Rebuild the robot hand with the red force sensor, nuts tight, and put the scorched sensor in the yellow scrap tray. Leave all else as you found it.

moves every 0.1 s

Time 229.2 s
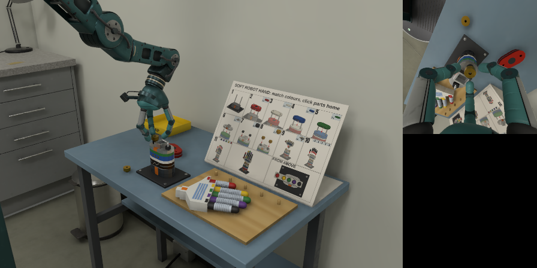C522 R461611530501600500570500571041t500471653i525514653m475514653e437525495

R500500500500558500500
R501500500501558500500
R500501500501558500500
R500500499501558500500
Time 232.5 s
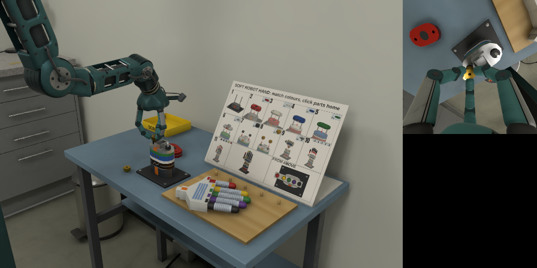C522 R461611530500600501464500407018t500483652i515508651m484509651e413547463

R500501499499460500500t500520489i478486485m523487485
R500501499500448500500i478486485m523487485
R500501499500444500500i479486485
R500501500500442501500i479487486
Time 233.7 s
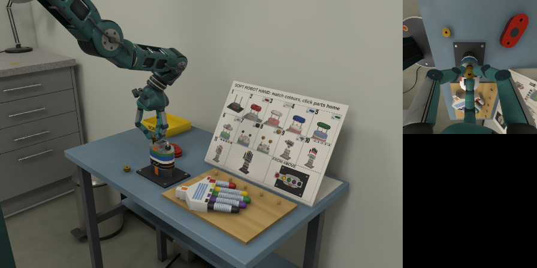C522 R461611530500600501596499526017t500482652i514508651m485508650e437528490

R500501499499442500500i480485486
R500501499498442500500i480485486
R500501499499441499500i480485486
R500501499499442499500i480485486
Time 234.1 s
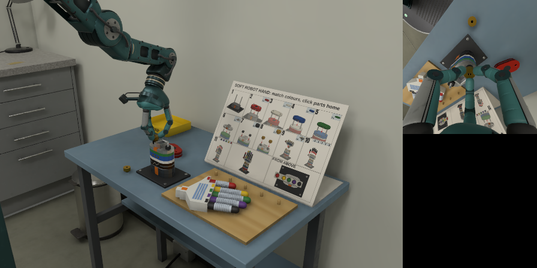C522 R461611530500600500545500589017t500483652i514508651m485508650e434525497

R500501499499442499500i480485486
R500501499500441499500i480485486
R500502499500441499500i480485486
R500502499500442499500t501520489i480485486
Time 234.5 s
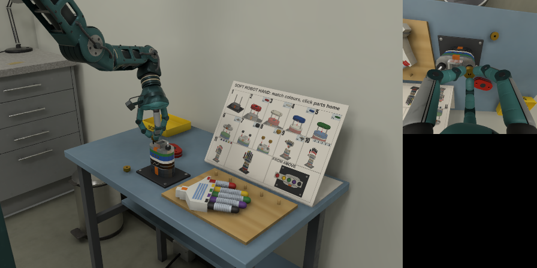C522 R461611530499600500455499589017t500483651i514508651m485508650e423535490

R500502499500442499500t501520489i480485486
R500502499500442499500t501520489i481485486
R500502499500441499500t501520489i481485486
R500502499501441499500t501520489i481484486
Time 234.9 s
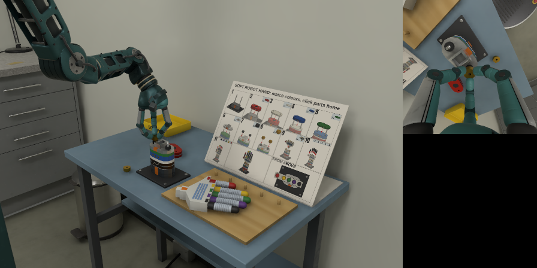C522 R461611530499600500404500528017t500483651i514508650m485508650e415543477

R500502499501441500500t501520489i481485487
R500502499501444499500t501520489i481485487
R500502499501448499500t501521489i482485487
R500502499501458500500t500513494i489490493m514492492
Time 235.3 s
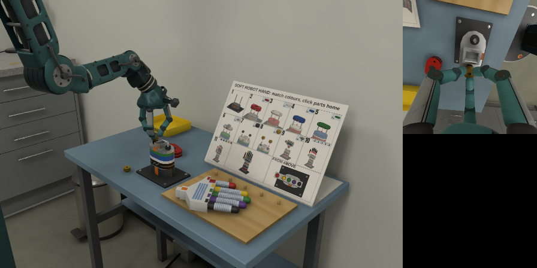C522 R461610530500600500413500451010t500488649i512507650m487507650e411546466

R501504500501476500500t500497502i500499500m501500500
Rt500494503i502501501m497501501
Rt500493502i503502501m497502501
Rt500492502i504502501m496502501
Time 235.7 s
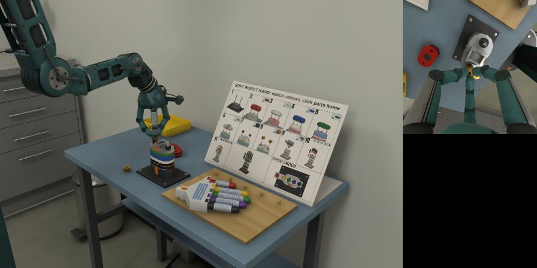C522 R461610530500600501425501434011t500488649i512507650m487508650e411547463

Rt500491503i505503501m496503501
Rt500484503i510506501m491505501
Rt500480504i510506501m491505501
Rt500477505m493504501
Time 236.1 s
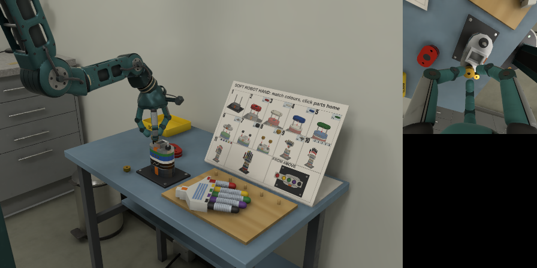C522 R461611529500600500425500434033t500475651i521512651m478512651e411547463

R501502501500500500500t500491502i504502501
R500500501500507500500t500501501
R499499500500526500500t500505500
R499498500500543500500m499500501
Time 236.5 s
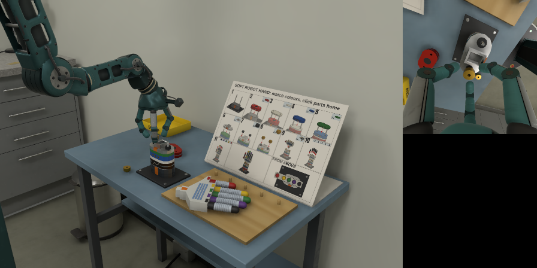C522 R461611530500600500420500440043t500468653i525515652m475514652e411547465

R500499501500552500500
R501500502500556500500
R501500502500558500500
R500499501499559500500
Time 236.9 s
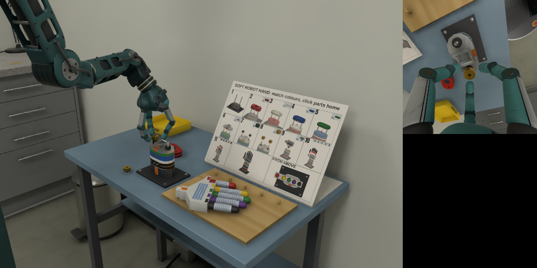C522 R461611530500600501402500521042t500470653i525515652m474515653e414544475

R500499500499558500500
R500499500499558500500
R500500500500558500500
R500500501500558501500
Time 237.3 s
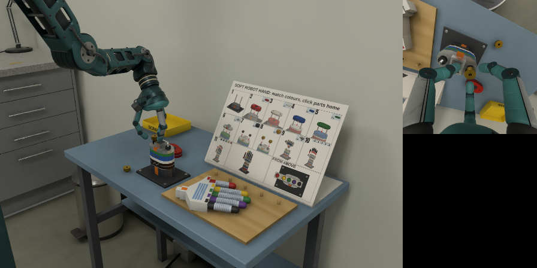C522 R461611530501600501449500586042t500470653i525515652m474515653e422536488

R500500500500558501500
R500499500500558501500
R500499500500558501500
R501499500500558501500
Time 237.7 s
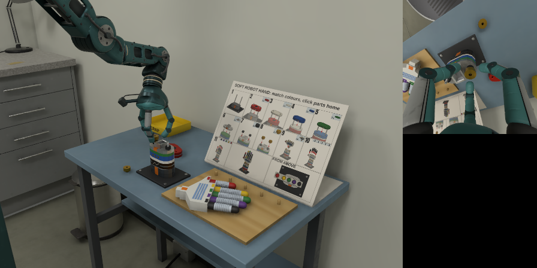C522 R461611530501600500529500596042t500470653i525515652m474515653e432527496

R501500500500559501500
R500500500501559501500
R500500500501558501500
R500500499501558500500
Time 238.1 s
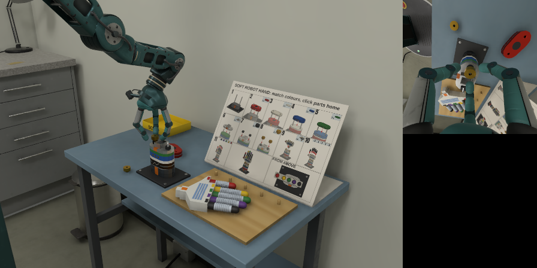C522 R461611530500600499586500552042t500470653i525515652m474515653e438527492

R501500500501558500500
R500501500501558500500
R500500500501558500500
R500500499501558500500
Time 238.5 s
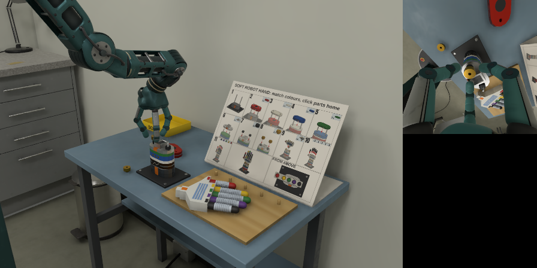C522 R461611530500600499593500462042t500470653i525515652m474515653e432537479

R500500499501558500500
R500501499500558500500
R499501500500558499500
R499500500500558499500
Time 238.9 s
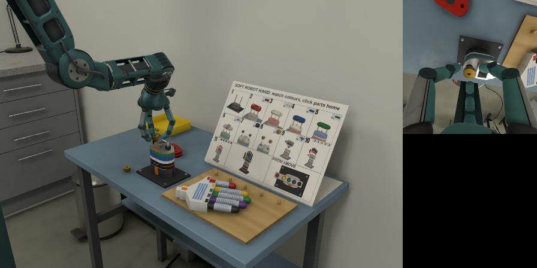C522 R461611530499600499544500410042t500470653i525515652m474515653e421544468

R500501500501555499500
R500501500501551499500t500502500m501499500
R500501501501536499500t500507500i495497501m506496500
Rt500513500i491495501m511494500
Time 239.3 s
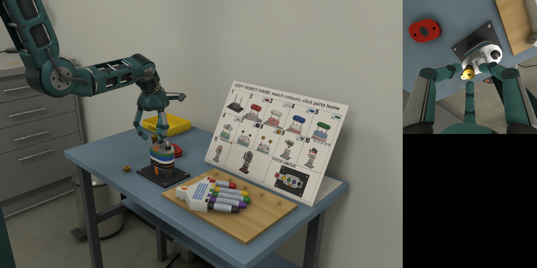C522 R461611530499600501466500406039t500473653i525514652m476514653e413547463

R500501500500504499500t500508500i490494500
Rt500506500i495497500m505497500
Rt500502498i497498498m503498498
Rt500508496i493496495m509495495
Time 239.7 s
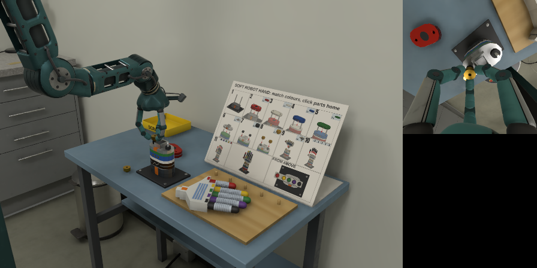C522 R461611530500600501463501407022t500481653i517510653m483510653e413547463

Rt500508496i492495495m510494494
Rt500510497i491495496m511494495
Rt500511496i490494496m511493495
Ri489494495m512493494
R500499499500499500500t500512495i488493494m514492493
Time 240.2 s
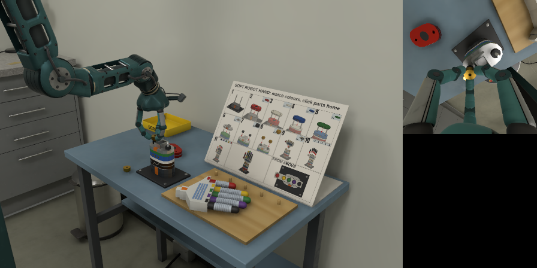C522 R461611530500600501463501407019t500482652i515509652m485509652e413547463

R500500499499485500500t500513494i487492493m515491492
R500500499499466500500i486492492m515491491
R500500498499452500500t500514493i485491492m516490491
R501500499500446500500t500515493i484490491m517490490
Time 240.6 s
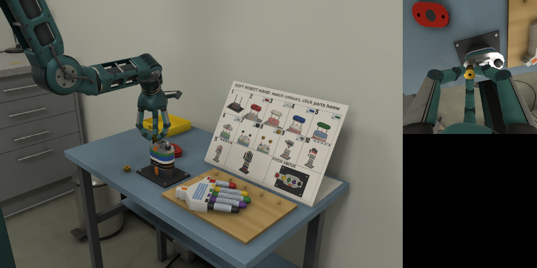C522 R461611530500600500512500401018t500482652i515509652m485509652e416546465

R501500499500442501500t500516492i483490490m518489489
R501499499500441501500t500517492i482489490m519489489
R501499499500441501500t500517491i481488488m520488488
R501500499500442501500t500518490i480488487m520488487
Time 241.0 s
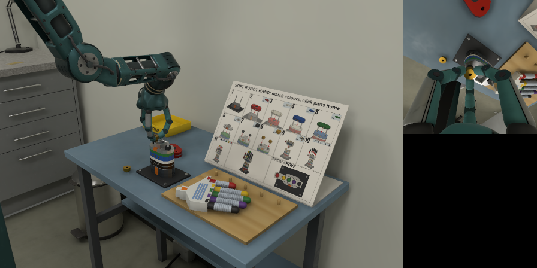C522 R461611530500600500581500442018t500483652i515509652m486508652e427541473

R501499500500442501500
R501499500499441500500
R501499500499441500500t500519490i478486486m522487486
R501499500499441500500t500520489i477486485m523486485
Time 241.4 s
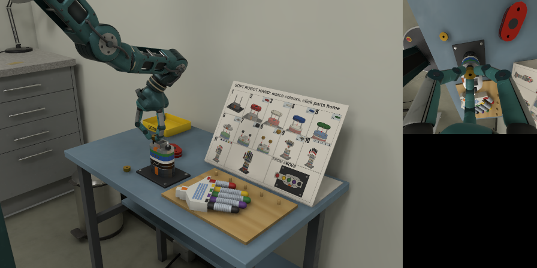C522 R461611530500600500598500520017t500483652i515509651m486508652e436531486

R501499500499442500500i476486484m524486484
R500499500499441500500
R500499500499441500500i477486485m523487485
R500499500499442500500
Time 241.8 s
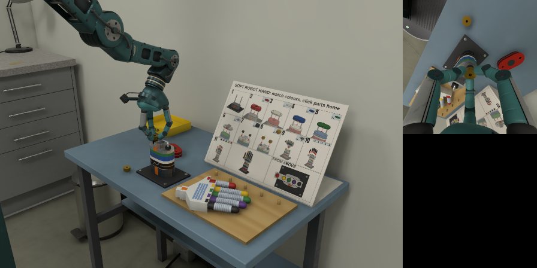C522 R461611530500600500550500586017t500483652i515509651m486508652e436525496

R500499500499442500500
R499499500500442500500
R499499500500442499500
R499499500500442499500
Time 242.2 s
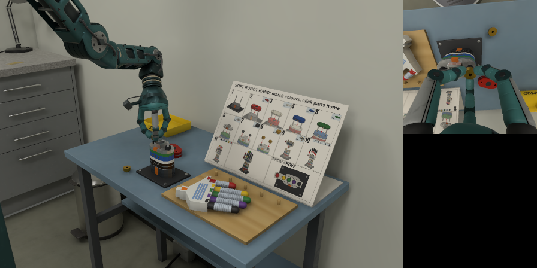C522 R461611530500600500471500596017t500483652i515509651m486508652e427531493

R499499500500442499500
R499499499500442500500
R499499499500442500500
R499499499500442499500
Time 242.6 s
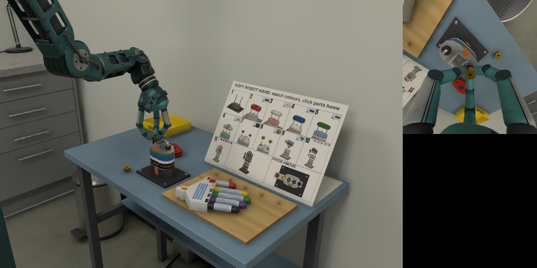C522 R461611530500600500410500543017t500483652i515509651m485508652e417540481

R499499499501441499500
R499499498501442500500
R499499498501444500500
R499500498501447500500
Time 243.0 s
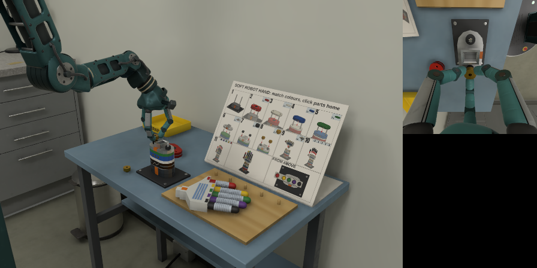C522 R461611530500600499407500464017t500483652i515509651m485508652e412546468

R500499498501453500500t500515492i483489489m518490489
R500499498501471500500t500505498i494496497m507496497
R500499498501488500500t500499500i501500500m499500500
Rt500499500
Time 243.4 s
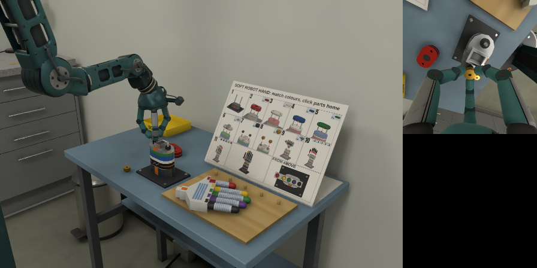C522 R461611530501600500425500434020t500482652i516509652m484509652e411547464

R500500499t500499500i502501500m499501500
Rt500498499i502501500m499500499
Rt500495499i505503500m496502499
Rt500490499i508504500m492505499
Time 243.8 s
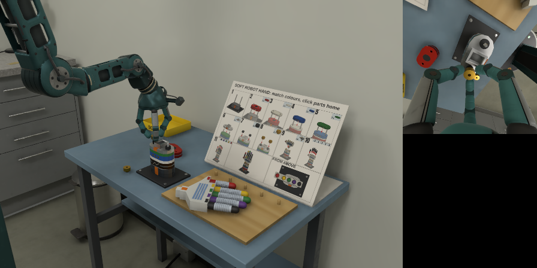C522 R461611530501600500425501433026t500479652i518510652m481511652e411547463

Rt500492501m491505500
Ri505503501m495503501
R500500500500504500500
R500500500500520501500
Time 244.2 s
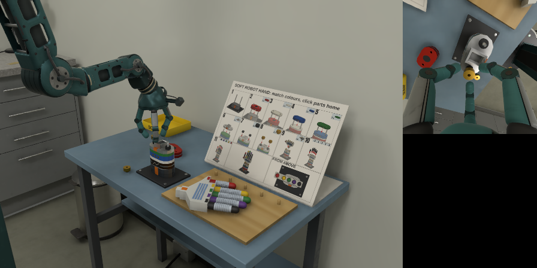C522 R461611529500600500422500437042t500471653i525514652m474515653e411547464

R499499500500538501500
R500499501500550500500
R500500501500556499500
R500500502500558499500
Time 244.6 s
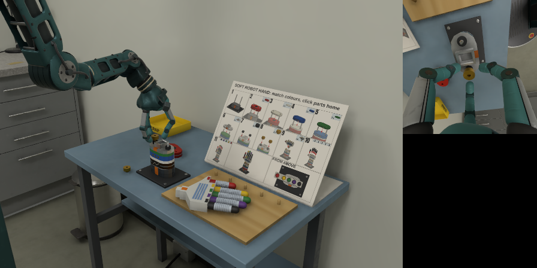C522 R461611529500600501400500494042t500471653i525515653m474515653e413545470

R500499501500558500500
R500499501499558500500
R500500501499558501500
R500500501499558501500
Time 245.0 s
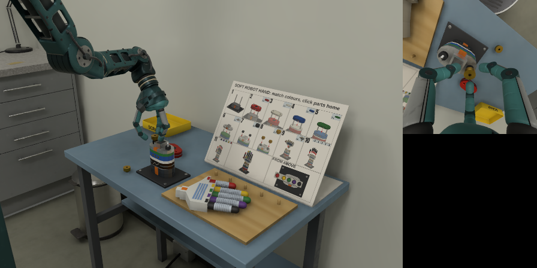C522 R461611530501600501436500577042t500471653i525515653m474515653e419539484

R500500500500559501500
R500499500500558501500
R501499500500558501500
R501499500500558501500
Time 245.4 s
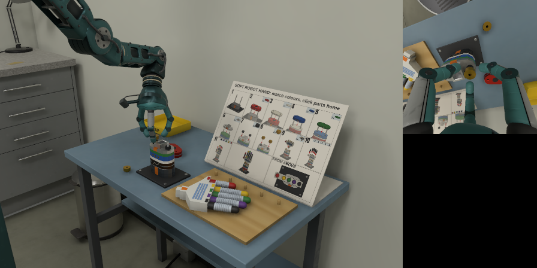C522 R461611530501600500513500599042t500471653i525515653m474515653e429529495

R500500499500558501500
R500500500500558501500
R501499500500558501500
R501499500500558500500
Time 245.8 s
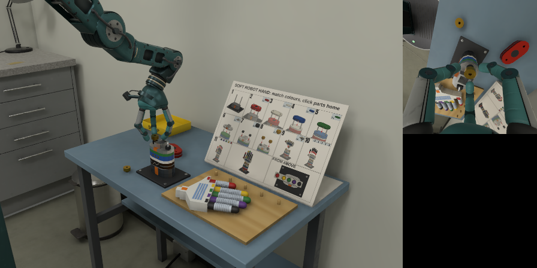C522 R461611530500600499582500557042t500471653i525515653m474515653e437525495

R500500500501558500500
R500501499501558500500
R500501499501558500500
R500500499501558500500
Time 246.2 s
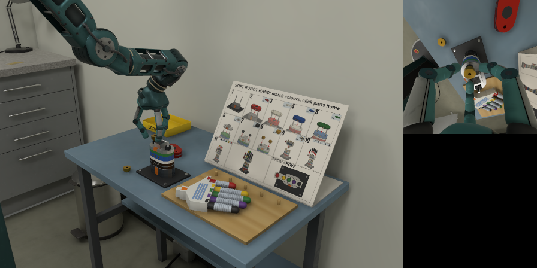C522 R461611530500600499599500489042t500471653i525515653m474515653e435534483

R500500500501559500500
R500500500501558500500
R500501499501558500500
R499501499500558499500
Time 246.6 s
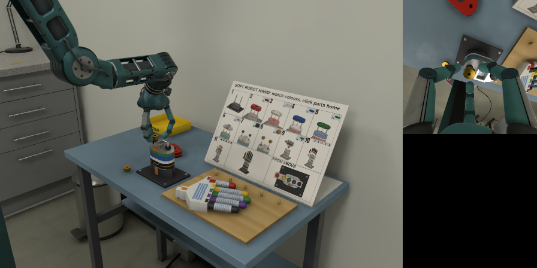C522 R461611530499600500558500419042t500471653i525515653m474515653e425542471

R499500499500558499500
R500500500500556499500
R500501500501553499500
R500501501501542499500t500506500i495497500m505497500
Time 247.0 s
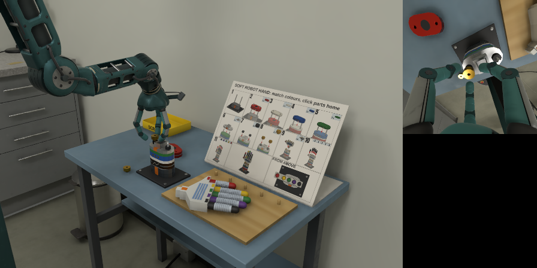C522 R461611530499600500482500402042t500471653i525515653m474515653e415546464

R500500501501522499500t500511500i490494500m510494500
Rt500503499i496498499m504498499
Rt500510496i488493494m513493494
Rt500504500i497498500m504498500
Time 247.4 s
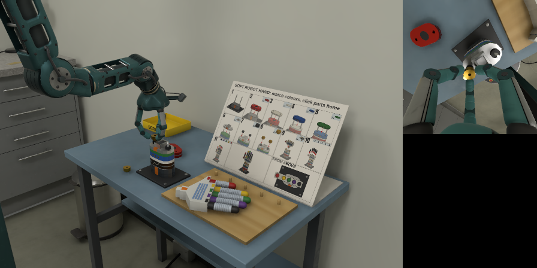C522 R461611530500600501463501407021t500481651i516509650m484509651e413547463

Rt500504499i495497498m506497498
Rt500510496i486492493m514492493
Rt500517490i477487484m523487484
Rt500518490i477487484m523487484
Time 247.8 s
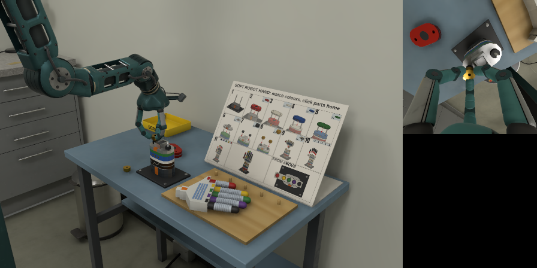C522 R461611530500600501464501407018t500482651i515508650m485509651e413547463

Ri478487486
hold
hold
R499500500499480500500
R499500499499460500500
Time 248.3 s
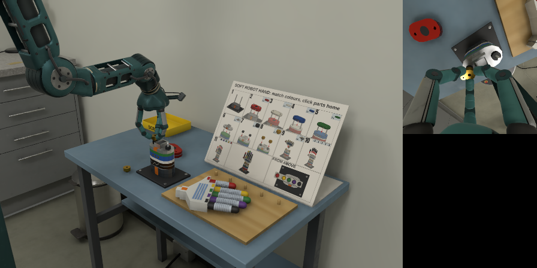C522 R461611530500600500473500404017t500482651i514508650m485509651e414547463

R500500499500449500500
R500500499500445500500
R499500499500442501500
R499500499500441501500
